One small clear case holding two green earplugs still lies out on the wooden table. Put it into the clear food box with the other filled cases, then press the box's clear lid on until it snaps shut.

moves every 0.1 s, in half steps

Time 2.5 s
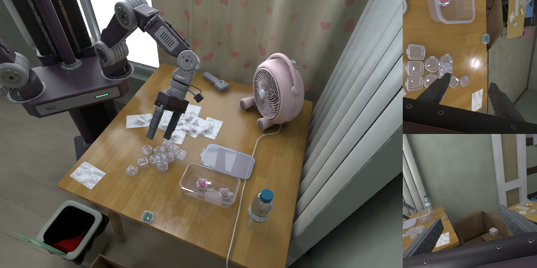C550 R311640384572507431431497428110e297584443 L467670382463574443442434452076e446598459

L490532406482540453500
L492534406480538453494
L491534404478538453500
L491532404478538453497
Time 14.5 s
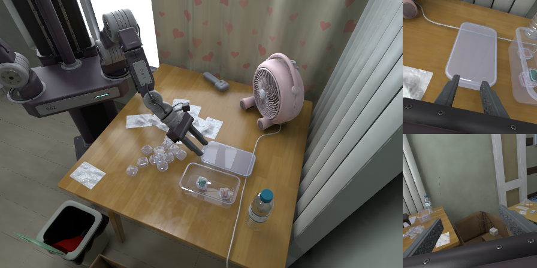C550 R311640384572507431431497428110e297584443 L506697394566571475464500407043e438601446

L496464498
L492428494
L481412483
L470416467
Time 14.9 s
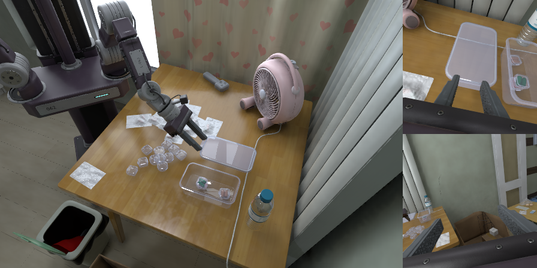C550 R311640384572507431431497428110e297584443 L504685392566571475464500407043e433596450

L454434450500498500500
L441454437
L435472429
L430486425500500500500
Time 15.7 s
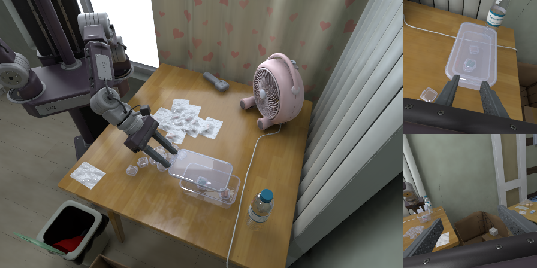C550 R310640383572507431431497428110e297584443 L479674366566571476466500406043e420601439

hold
hold
hold
hold
hold
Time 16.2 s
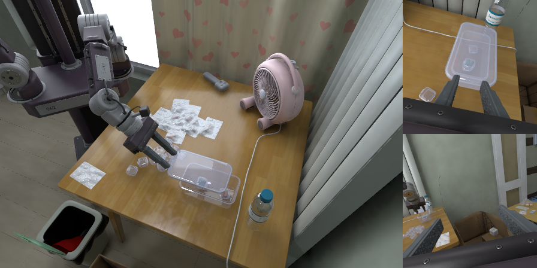C550 R310640383572507431431497428110e297584443 L479674365566571476466500406043e420601439

L504498502
hold
hold
hold
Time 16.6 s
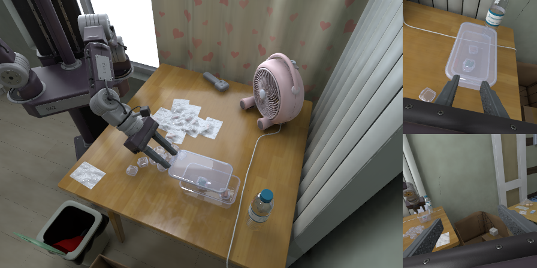C550 R311640383572507431431497428110e297584443 L480673365566571476466500406043e421601439

L518516495
L536532490
L539538488
L531534488498502500500
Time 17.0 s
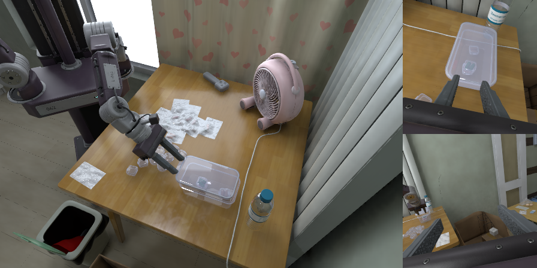C550 R311640383572507431431497428110e297584443 L486680363566571477466501406043e424606436

L518528493
L506520500
L500516502
L500514502
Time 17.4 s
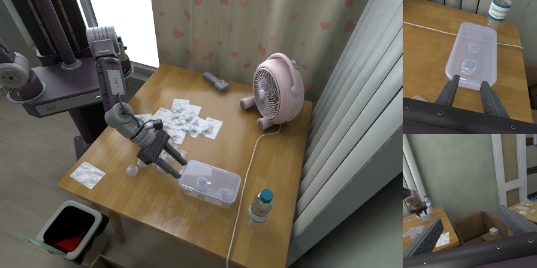C550 R311640383572507431431497428110e297584443 L488685362566571476465500406043e426608434

L500510502
hold
hold
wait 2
L500498502500500500515
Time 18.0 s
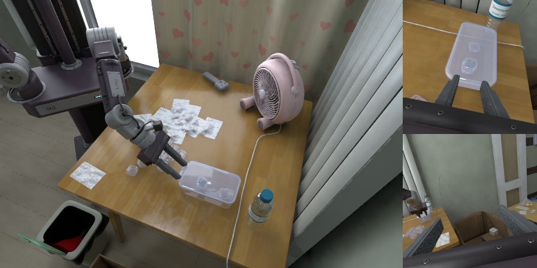C550 R311640383572507431431497428110e297584443 L488686362566571475465500406043e426609433

hold
hold
hold
L502496502500500500496
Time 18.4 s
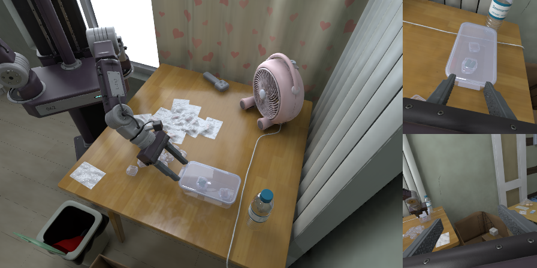C550 R311640383572507431431497428110e297584443 L488686362566571476465500406058e426609434

L510474498500504500500
L522454493500508500485
L549462482500518500500
L577484470500526500487
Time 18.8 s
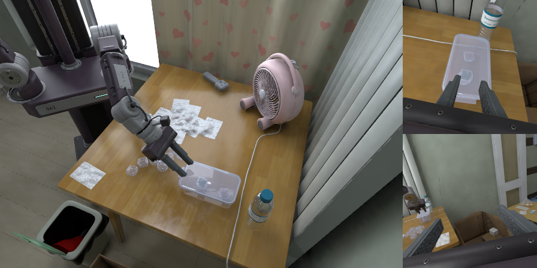C550 R310640384572507431431497428110e297584443 L495679359564571470456501410026e428608435

L589500468498528500500
L585504468498526500500
L565512475498518500500
L543522484
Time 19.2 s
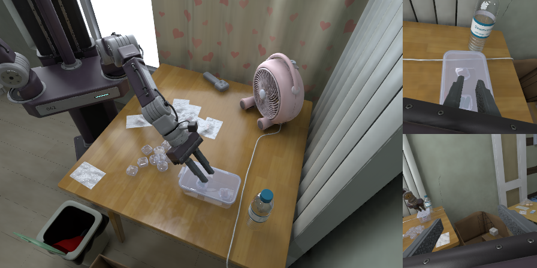C550 R311640383572507431431497428110e297584443 L511681353558571460443500418026e440616434

L522522493
L508516498
L500508500
hold
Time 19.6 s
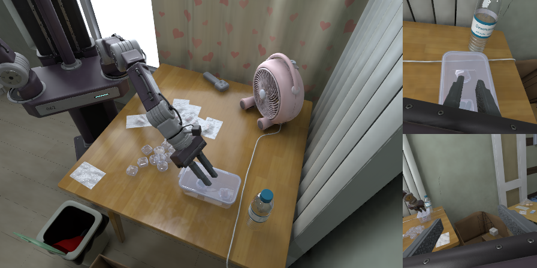C550 R311640384572507431431497428110e297584443 L513684353558570459443500418026e442620433

hold
L500504502
hold
L500510502
L500514502
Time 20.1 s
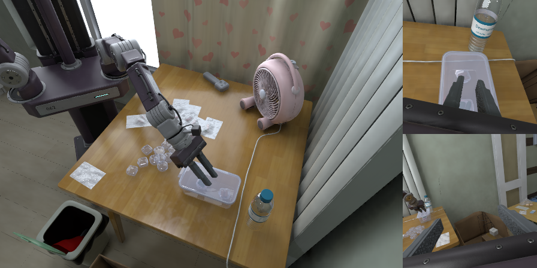C550 R310640384572507431431497428110e297584443 L513684353558570459443499418026e442620433

L500520502
L500524502
hold
L500524502
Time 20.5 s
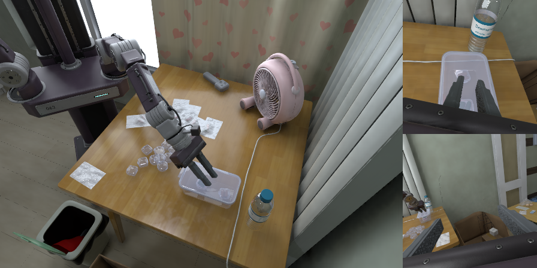C550 R310640384572507431431497428110e297584443 L513684353559569458443499418026e442620433

hold
hold
L500498504
L498472506504500504515
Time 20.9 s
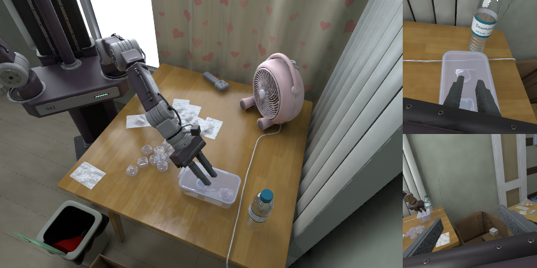C550 R310640384572507431431497428110e297584443 L512683353558570459443500418026e441620433

L488442511
L471424521500500500535
L459418528
L457420532500500502519
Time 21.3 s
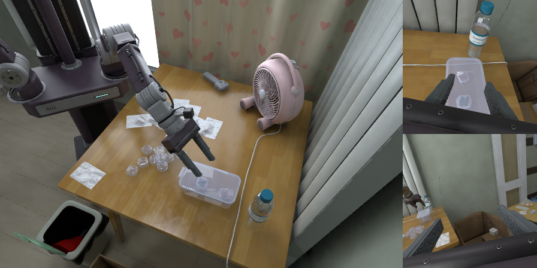C550 R311640383572507431431497428110e297584443 L506667357558570459443500418075e437609438

L457422532500500502500
L461428530
L475454521
hold
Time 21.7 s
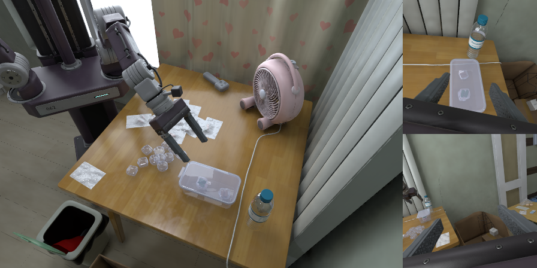C550 R310640384572507431431497428110e297584443 L500655362558570459442500418080e431598446

hold
hold
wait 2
L498498502
hold
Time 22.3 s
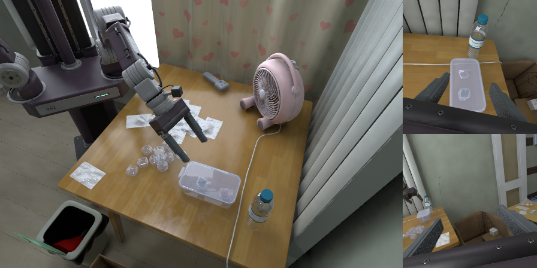C550 R311640383572507431431497428110e297584443 L500656362558571459443500418080e431598446

hold
hold
hold
hold
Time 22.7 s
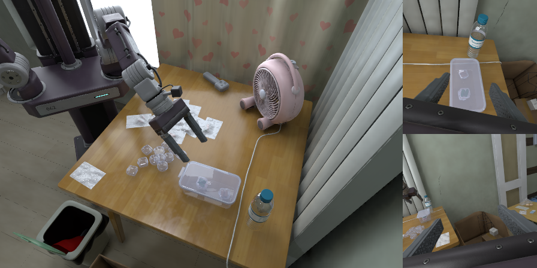C550 R311640383572507431431497428110e297584443 L499655362558571459443500418080e431598446

hold
hold
hold
hold
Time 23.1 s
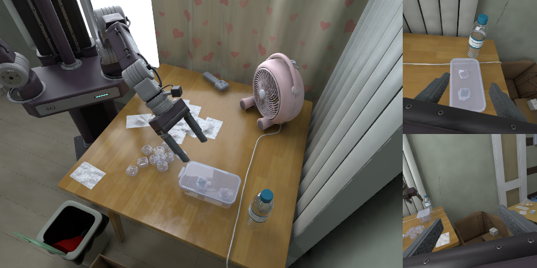C550 R311640383572507431431497428110e297584443 L499655362558571459443500418080e431598446

done
